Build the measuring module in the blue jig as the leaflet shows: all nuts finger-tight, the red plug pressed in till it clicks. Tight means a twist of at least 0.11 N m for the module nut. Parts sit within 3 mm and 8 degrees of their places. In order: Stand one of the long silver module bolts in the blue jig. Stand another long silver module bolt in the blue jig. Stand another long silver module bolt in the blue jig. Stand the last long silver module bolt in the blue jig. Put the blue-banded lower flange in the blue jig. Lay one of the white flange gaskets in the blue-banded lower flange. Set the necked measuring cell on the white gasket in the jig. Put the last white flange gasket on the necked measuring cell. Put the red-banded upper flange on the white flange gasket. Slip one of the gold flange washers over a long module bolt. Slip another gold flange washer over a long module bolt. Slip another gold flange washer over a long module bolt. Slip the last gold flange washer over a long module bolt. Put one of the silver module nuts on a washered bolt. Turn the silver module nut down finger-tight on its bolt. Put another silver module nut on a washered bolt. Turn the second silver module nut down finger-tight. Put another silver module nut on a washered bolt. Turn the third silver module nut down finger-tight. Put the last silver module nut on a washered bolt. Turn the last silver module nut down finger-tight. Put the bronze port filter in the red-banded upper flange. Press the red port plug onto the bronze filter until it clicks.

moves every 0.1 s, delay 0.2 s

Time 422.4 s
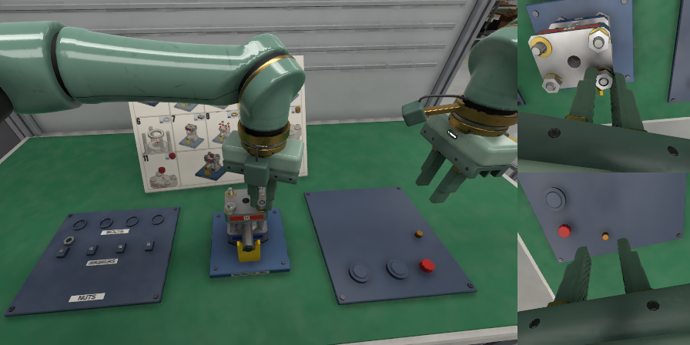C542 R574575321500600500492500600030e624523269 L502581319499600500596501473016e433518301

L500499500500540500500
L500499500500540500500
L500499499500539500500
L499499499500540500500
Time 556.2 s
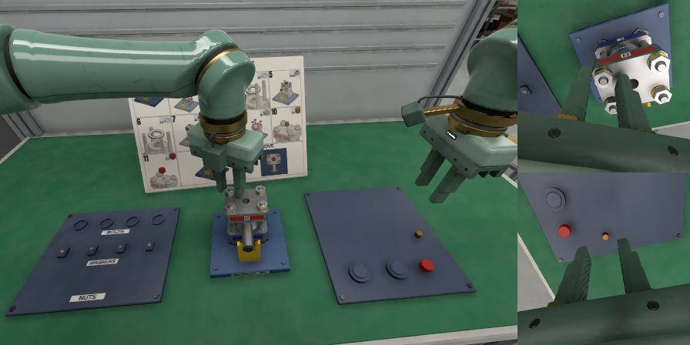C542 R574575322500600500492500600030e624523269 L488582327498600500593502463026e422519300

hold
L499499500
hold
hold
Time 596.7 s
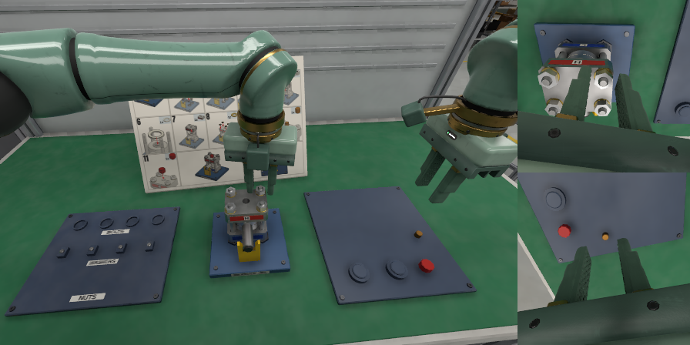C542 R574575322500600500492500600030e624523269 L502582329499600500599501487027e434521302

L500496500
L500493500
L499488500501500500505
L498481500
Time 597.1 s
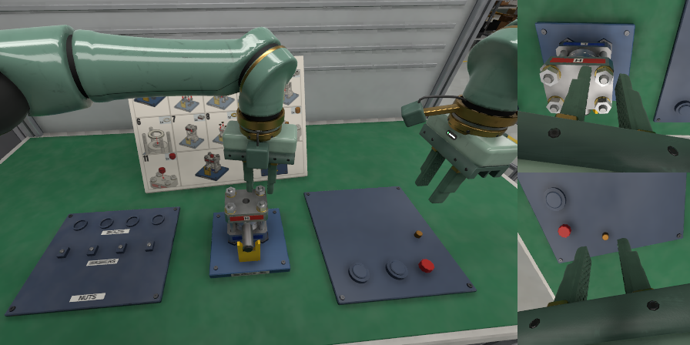C542 R574575322500600500492500600030e624523269 L502581329499600500599501487027e434520302

L493479498
L485483496499501500500
L476490494499502500500
L470494494500503500500
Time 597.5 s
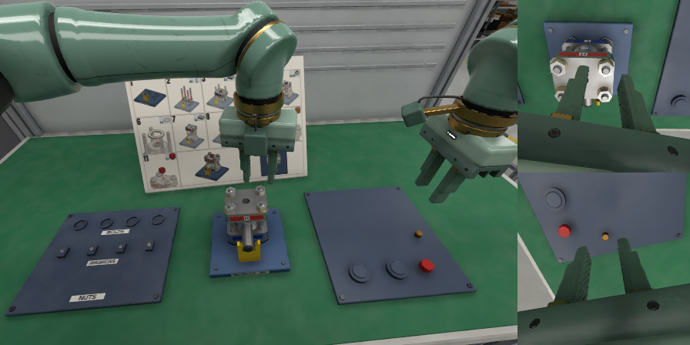C542 R574575322500600500492500600030e624523269 L501574329499600501599501487032e433516301

L464496494500503500503
L459497492500504500500
L455497490500504500495
L453496489500504501500
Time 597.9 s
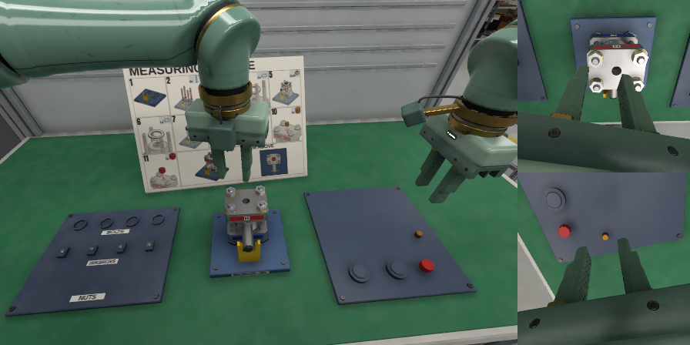C542 R574575322500600500492500600030e624523269 L488571326500600501599500483035e421514298

L454496489499504501500
L454496488499504501500
L453497488500504501500
L452497489500504500500
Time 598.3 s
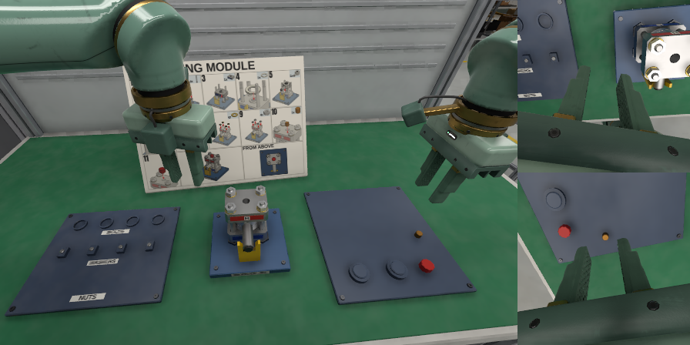C542 R574575322500600500492500600030e624523269 L469570322500600501597500477030e403513290

L453497489499504500500
L456496490499504501500
L461495491500504501500
L468496493500503501500
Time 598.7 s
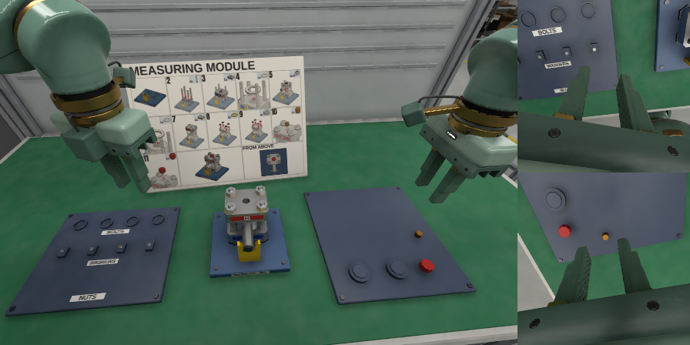C542 R574575322500600500492500600030e624523269 L448569318500600501596500471030e387514278

L475498495499502501500
L483499497
L490499498500501500500
L495499499
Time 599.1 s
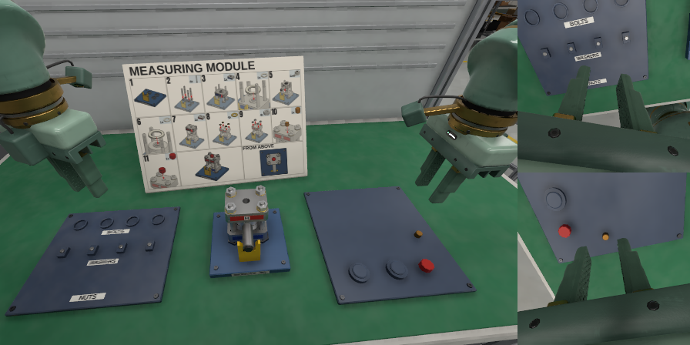C542 R574575322500600500492500600030e624523269 L434567315500600501594500466030e378516269

hold
hold
hold
hold
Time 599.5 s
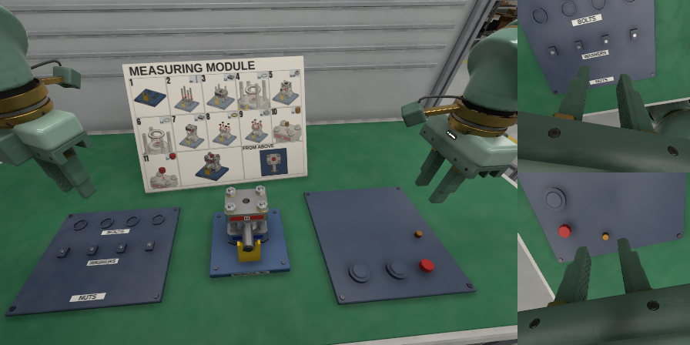C542 R574575322500600500492500600030e624523269 L431567314500600501594500466030e377517267

R503503499
R506508499500500500503
R509515499 L501500499
R511520500500500500494
R513525500
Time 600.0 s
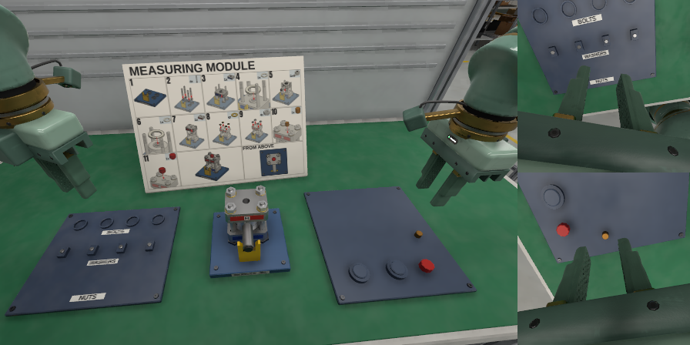C542 R575577322500600500492500600033e625524268 L432567314500600501594500466030e377517267

R514529500
R512532499
R509532499
R505528500
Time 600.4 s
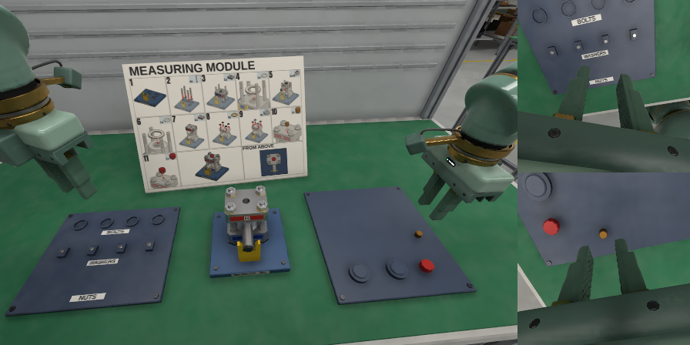C542 R581589322500600500492500600025e627529266 L432567314500600501594500466030e377517267

R503523500
R501516499
R501510498
hold
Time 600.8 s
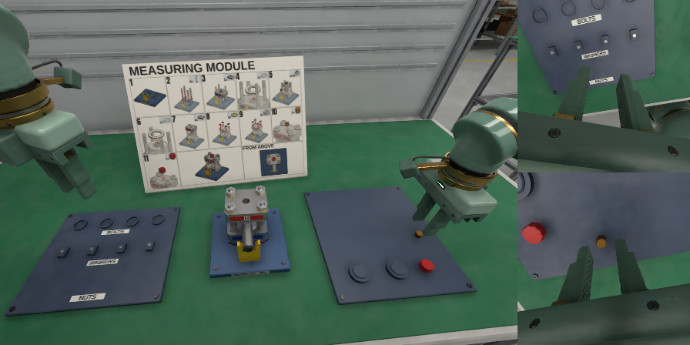C542 R583601322500600500492500600025e628534266 L432567314500600501594500466030e377517267

R500501499
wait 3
R500501499
R500502499
R501503499
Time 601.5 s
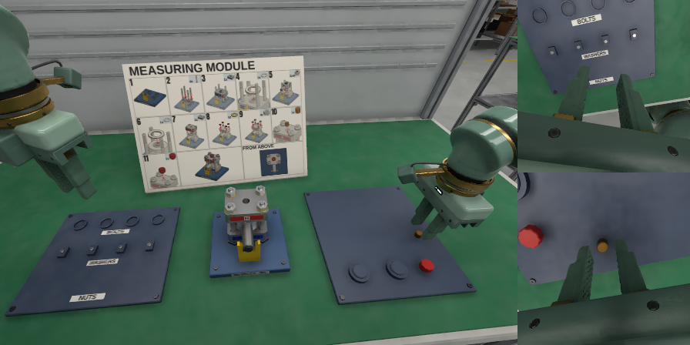C542 R583602321500600500492500600025e628535265 L432567314500600501594500466030e377517267

R501503499
R500503499
R500503500
R500502500
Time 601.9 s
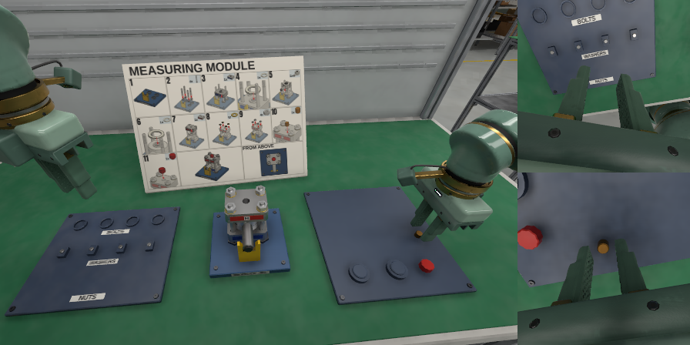C542 R583604321500600500492500600025e628536265 L432567314500600501594500466030e377517267

R500502500
R499502499
R499502499
hold
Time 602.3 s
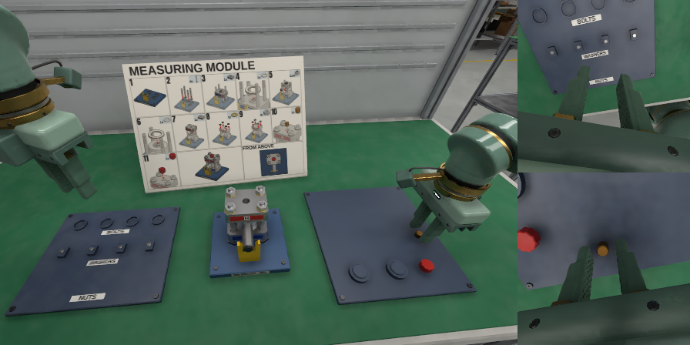C542 R583605321500600500492500600025e628536265 L432567314500600501594500466030e377517267

R500500500
hold
hold
R500500499500500500475
hold
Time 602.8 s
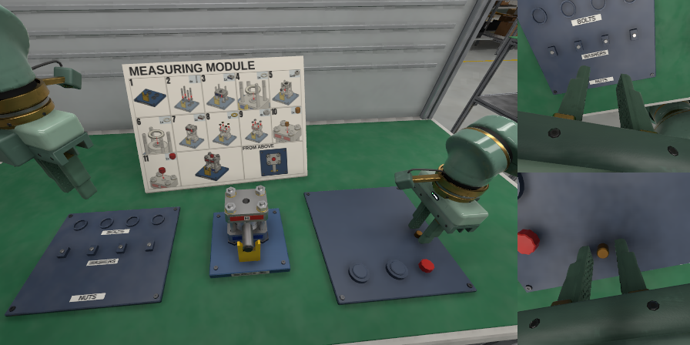C542 R583606321500600500492500600025e628536266 L432567314500600501594500466030e377517267

hold
hold
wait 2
R500494500
R500488500
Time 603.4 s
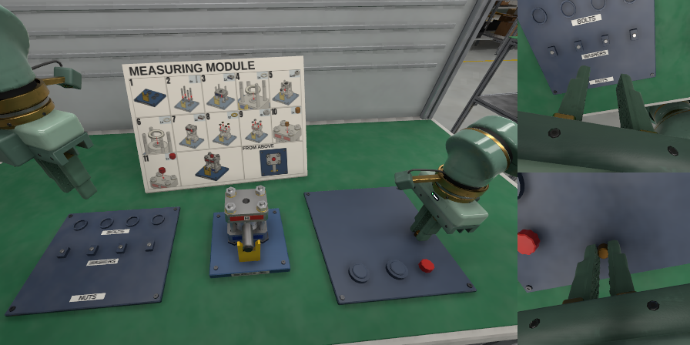C542 R583606321500600500492500600011e628536266 L432567314500600501594500466030e377517267

R500484500
R500483500
R499484500
R498483500
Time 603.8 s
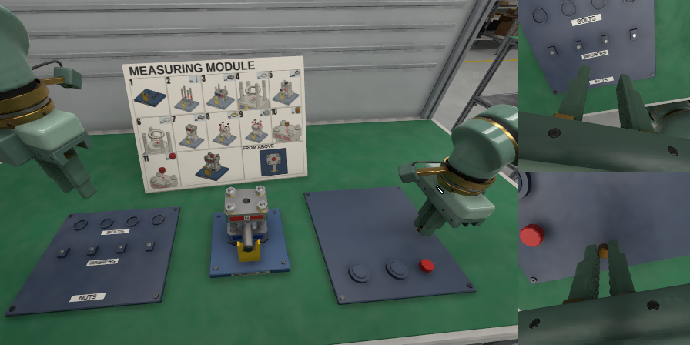C542 R583601321500600500492500600011e628535265 L432567314500600501594500466030e377517267

R496478500
R494471501
R491465501
R488462500500500500500
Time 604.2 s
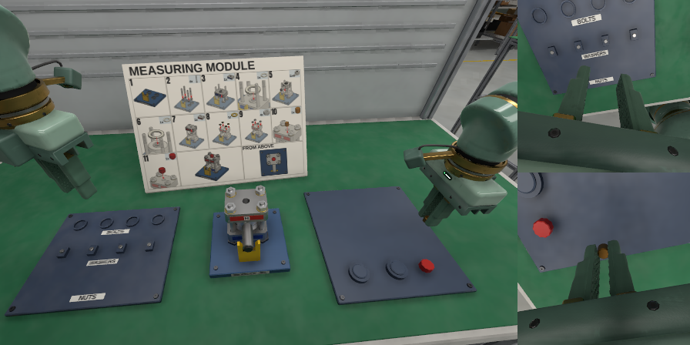C542 R582592321500600500492500600011e628532265 L432567314500600501594500466030e377517267

R479464500e490480510
R468469500
R459478500
R453487500
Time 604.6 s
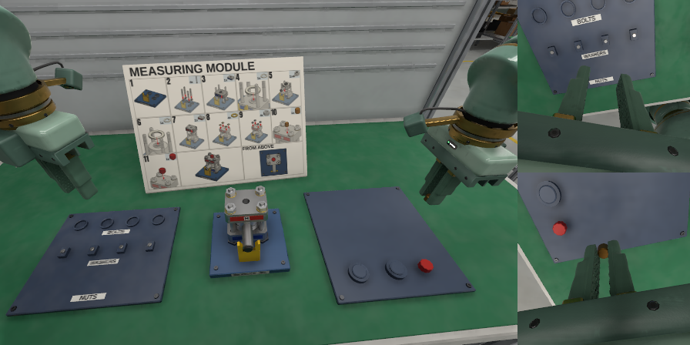C542 R575577322500600500492500600011e625526268 L432567314500600501594501466030e377517267

R451492501
R451495501
R451499501
R450501501
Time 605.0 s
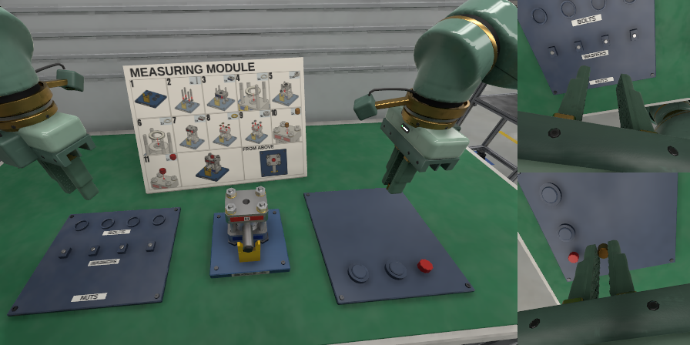C542 R556573322500600500491500600011e618522279 L434569312500600501594501467030e379518264

R450501501
R450501500
R450500501
R451499502
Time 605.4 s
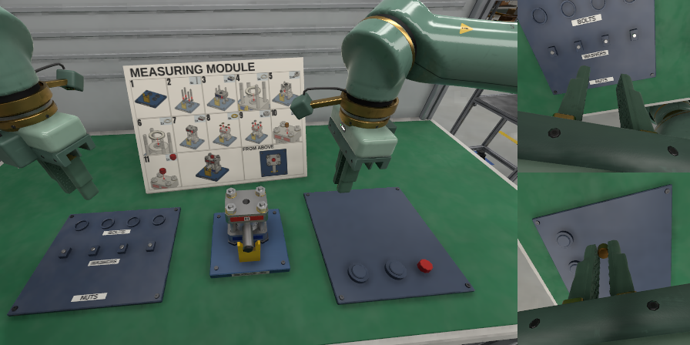C542 R535573322500600500491500600011e603520290 L434569313500600501594501467030e379518264

R451498501
R451498500
R456499500
R463500500
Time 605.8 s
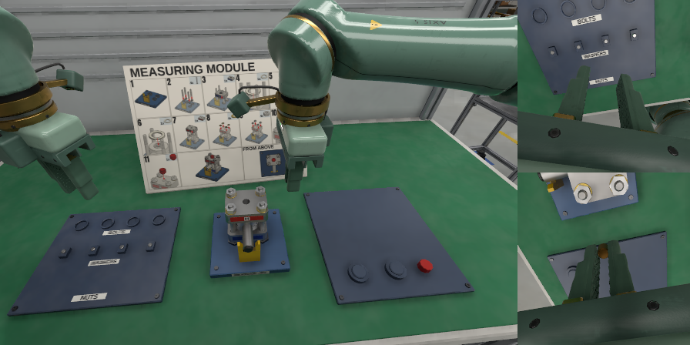C542 R514573323500600500491500600011e585520298 L434569312500600501594501467030e379518264

R471503501
R478507501
R486513501
R493517501
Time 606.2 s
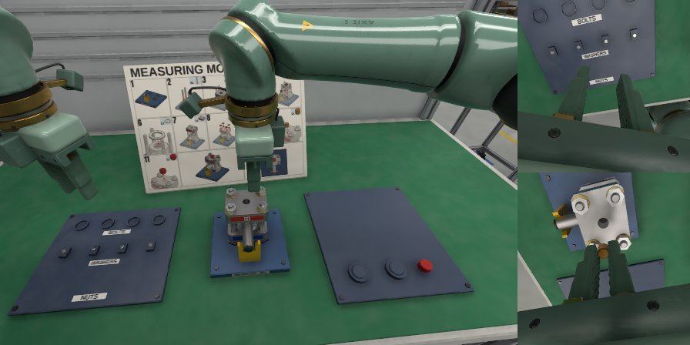C542 R499574323500600500491500600011e569520301 L434569313500600501594501467030e379518264

R498516500
R500511499
R501505499
hold
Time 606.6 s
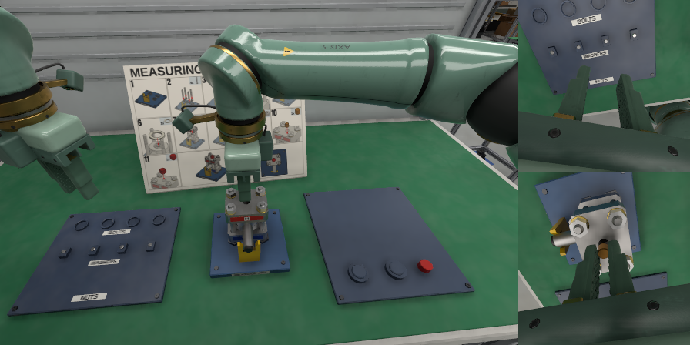C542 R496580323500600500491500600011e565524302 L434569312500600501594500467030e379518264

hold
R500500500
hold
R501501500
R501502500
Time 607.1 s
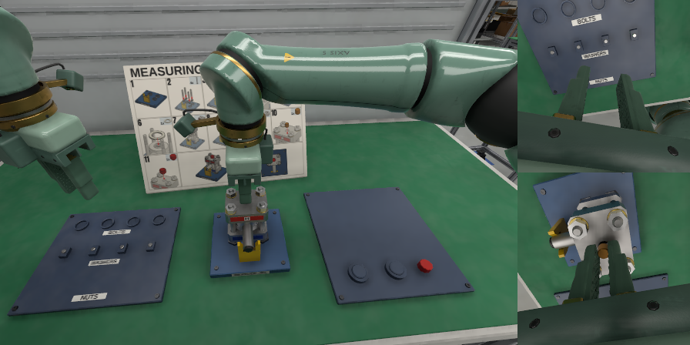C542 R496582323500600500491500600011e566525302 L434569313500600501594500467030e379518264

hold
R501501500
hold
R500501500
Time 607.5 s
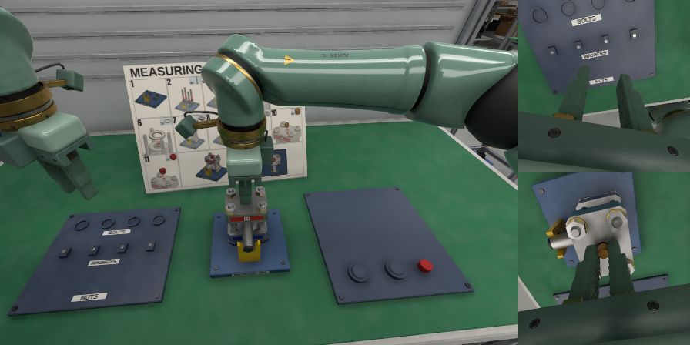C542 R496582323500600500491500600011e566525302 L434569313500600501594500467030e379518264

hold
hold
R501501499
hold
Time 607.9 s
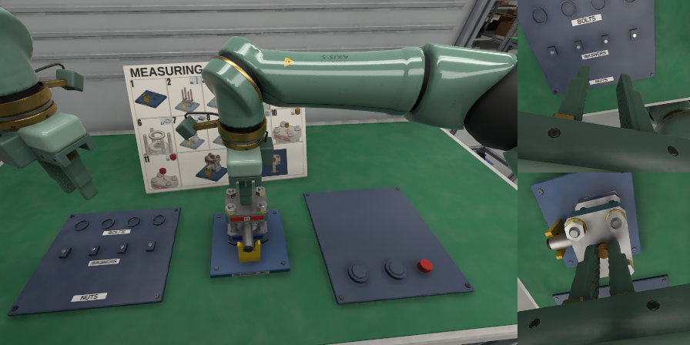C542 R496583323500600500491500600011e566525303 L434569313500600501594500467030e379518264

hold
R500501500
hold
R500499500
hold
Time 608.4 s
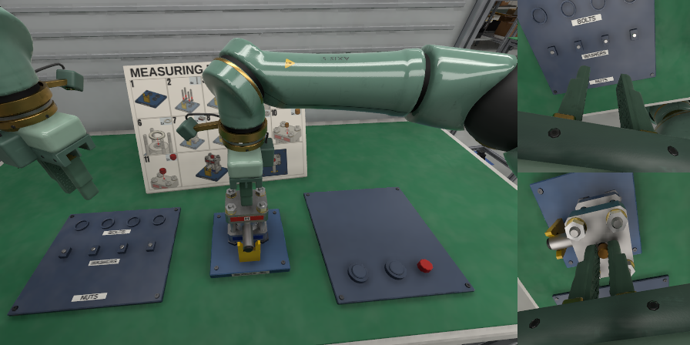C542 R496583323500600500491500600011e566526303 L434569312500600501594500467030e379518264

hold
hold
hold
hold
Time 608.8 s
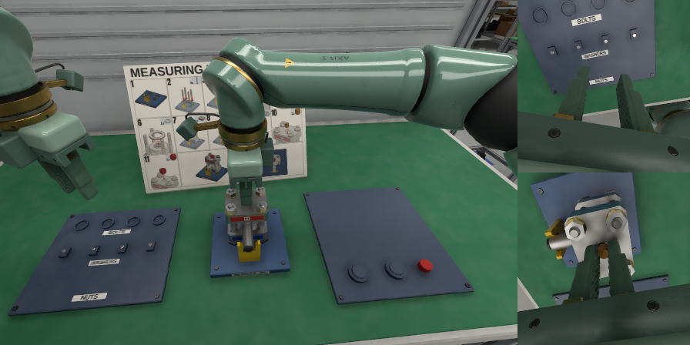C542 R496583323500600500491500600011e566526303 L434569313500600501594500467030e379518264

hold
R500500499
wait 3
R499500499
hold
R500500499
R500500499
R500501499
hold
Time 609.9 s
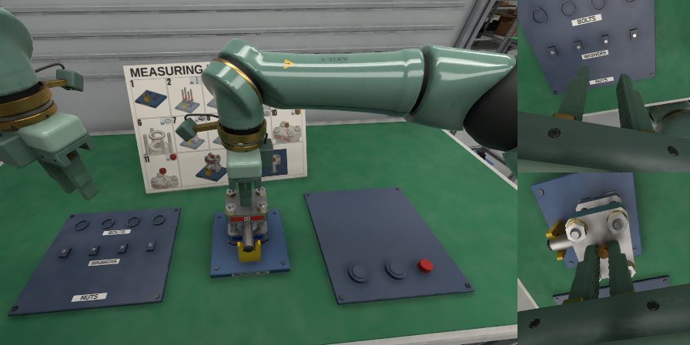C542 R496583323500600500491500600011e566526303 L434569312500600501594500467030e379518264

hold
R500500500
hold
R500501499
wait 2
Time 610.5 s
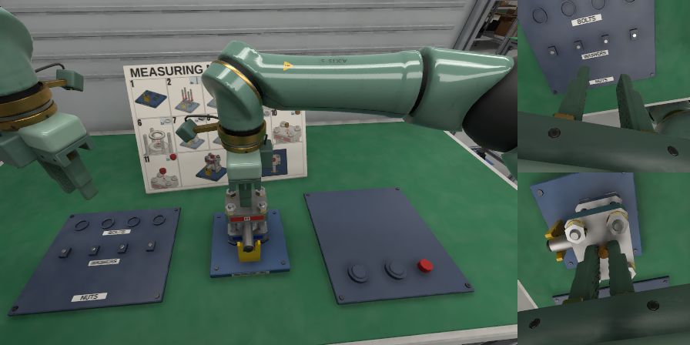C542 R496584323500600500491500600011e566526303 L434569313500600501594500467030e379518264

hold
R500499499500500500514
R500499499500500500509
hold
hold
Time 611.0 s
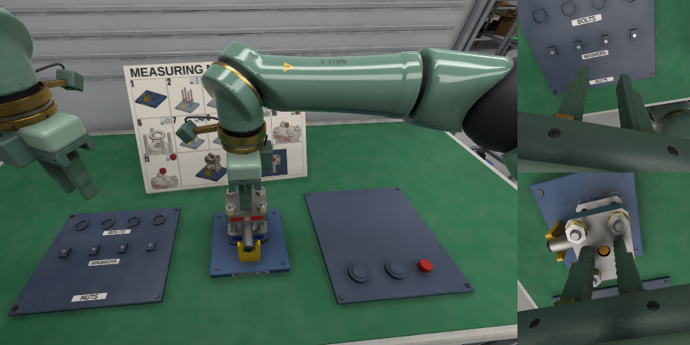C542 R496584323500600500491500600023e566526303 L434569312500600501594500467030e379518264

hold
R501499500
R501497500500500500503
R501495500
R500494500500500500503
R500493500
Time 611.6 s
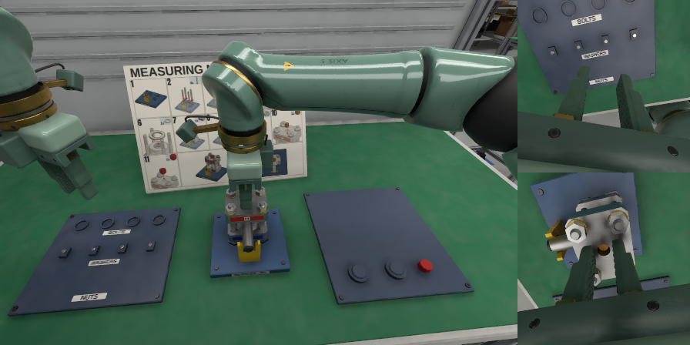C542 R496584323500600500491500600023e566526303 L434569313500600501594500467030e379518264

R500493499
R500496499
hold
hold
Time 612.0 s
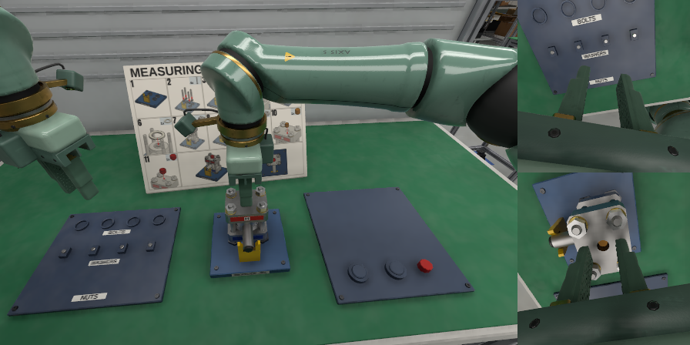C542 R496581323500600500491500600026e566524302 L434569313500600501594500467030e379518264

hold
R500494499500500500504
R501489499
R504485499
R509484498
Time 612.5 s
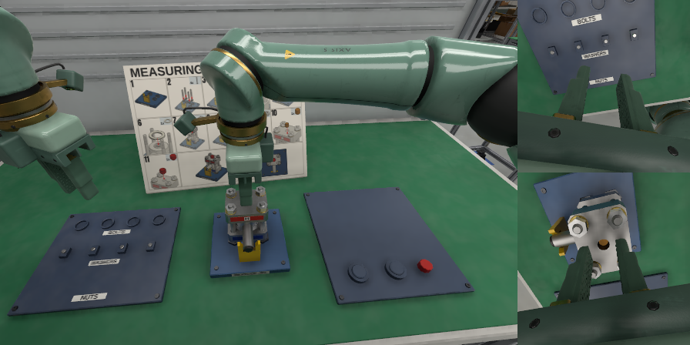C542 R496580323500600500491500600029e566524302 L434569313500600501594500467030e379518264

R516488496
R521495494
R528499492
R535501490500500500504
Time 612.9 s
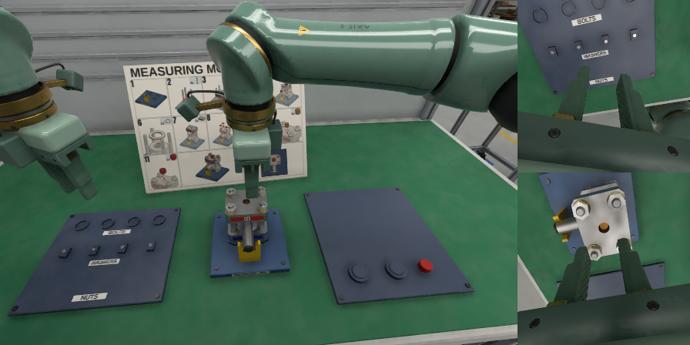C542 R500574322500600500491500600030e570520301 L434569313500600501594500467030e379518264

R541502489
R545502489
R548503489
R549503489
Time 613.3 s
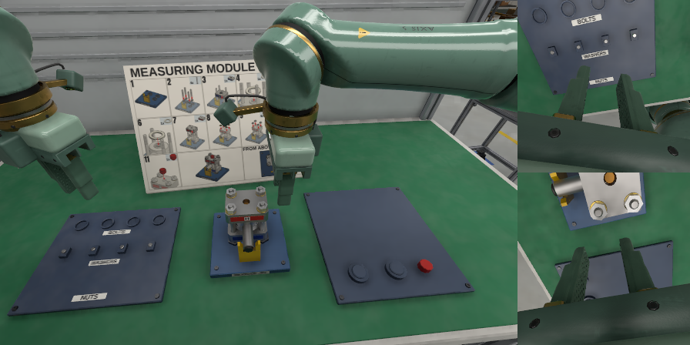C542 R514575319499600501491499600034e585520298 L434569312500600501594500467030e379518264

R549503488
R548502488500500499503
R548501487
R548501487499500499496
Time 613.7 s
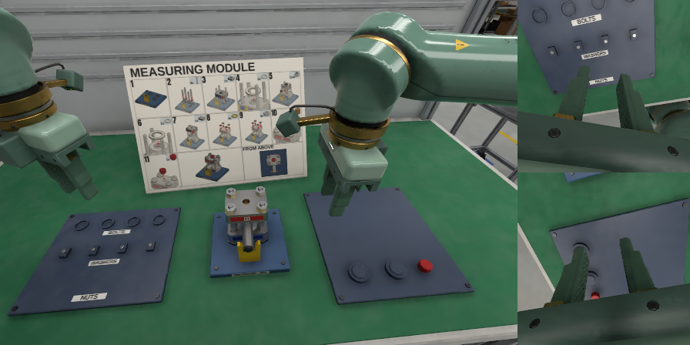C542 R535576314499600501491499600034e604521290 L434569312500600501594500467030e379518264

R548502487
R548503488
R547505488
R545509488
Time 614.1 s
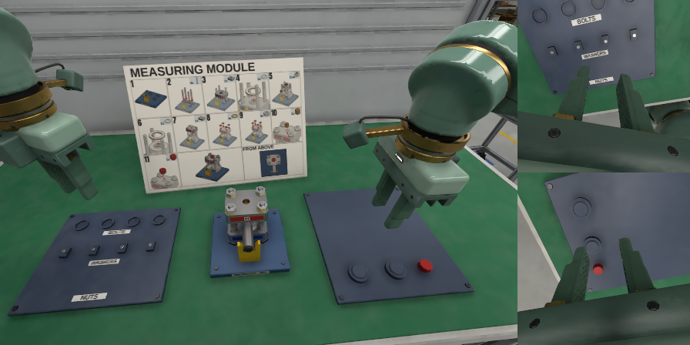C542 R555577309499600500491499600033e621523276 L434569313500600501594500467030e379518264

R538517490
R529523493
R517526496
R509525497
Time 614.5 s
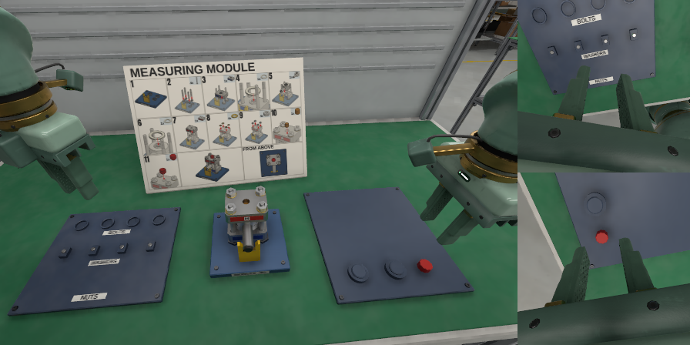C542 R574581304499600500491500600033e632529261 L434569312500600501594500467030e379518264

R505523498
R504521498
R502521499
R500521499
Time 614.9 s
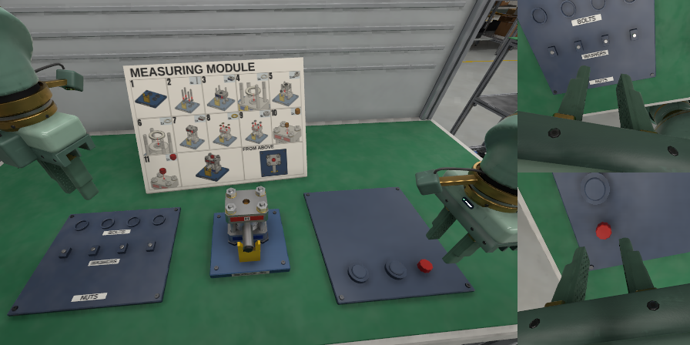C542 R579592303500600500491500600033e635534257 L434569312500600501594500467030e379518264

R499517500
R500511500
R500505500
R500501499
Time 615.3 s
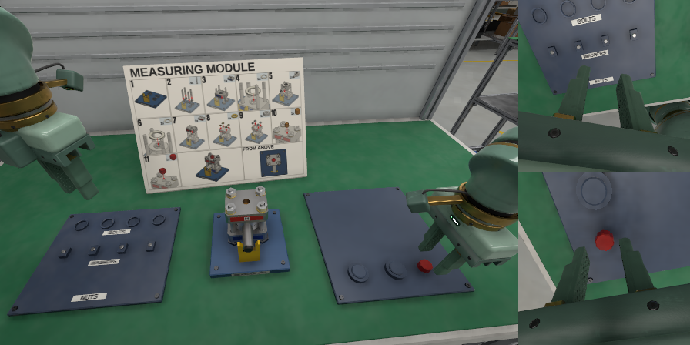C542 R579601303500600500491500600033e635537257 L434569313500600501594500467030e379518264

R500500499
hold
hold
R500502500
R500504500
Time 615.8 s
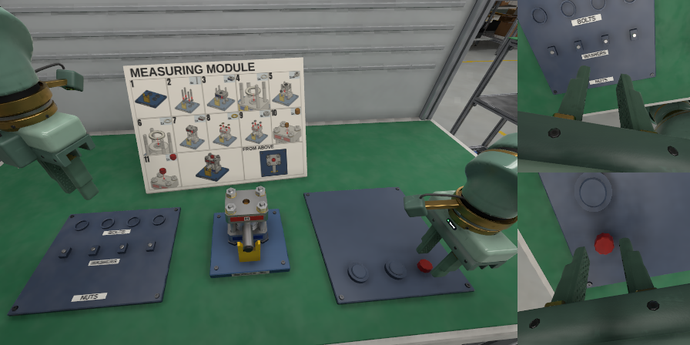C542 R579602303500600500491500600033e635537257 L434569313500600501594500467030e379518264

R500505500
R500504500
R500504500
R500504500
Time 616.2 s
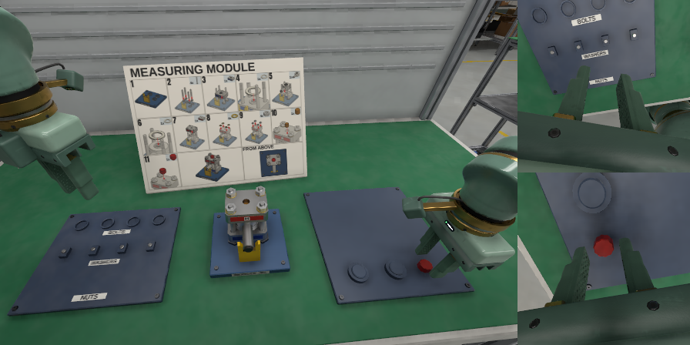C542 R579604303500600500491500600033e635538257 L434569313500600501594500467030e379518264

R501504500
R501503500
R500503500
R499503499
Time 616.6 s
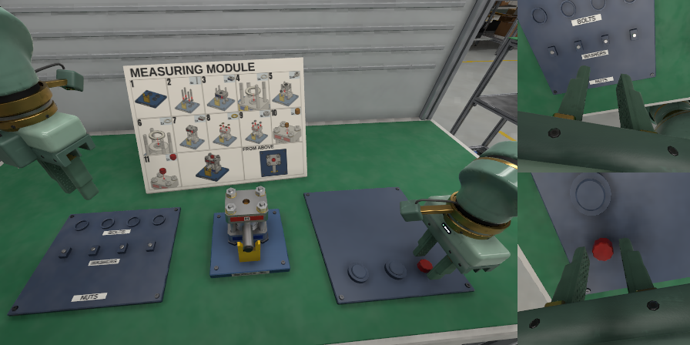C542 R580606303500600500491500600033e635538258 L434569313500600501594500467030e379518264

hold
R500500500
hold
hold
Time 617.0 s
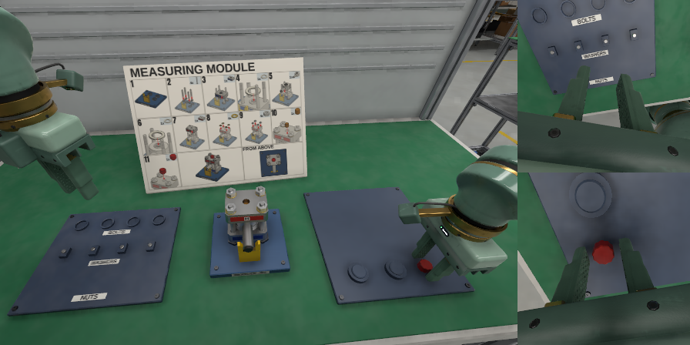C542 R579607303500600500491500600033e635539258 L434569312500600501594500467030e379518264

R500500499500501500467
hold
R500499500
hold
hold
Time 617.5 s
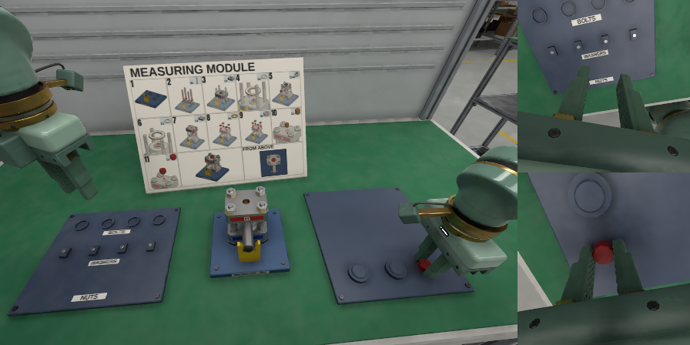C542 R579607303500600500492500600020e635539258 L434569313500600501594500467030e379518264

hold
R500494499
R500488499
R500484500500499500500
R500483500
